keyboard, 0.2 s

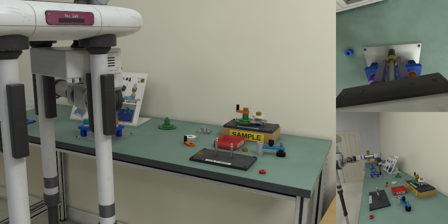R -271 417 1789, 0 100 0, 94 0 -34, 26. Base. Camera 500, 0 21 98, 100 -1 0

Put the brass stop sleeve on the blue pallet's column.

> f2 x26
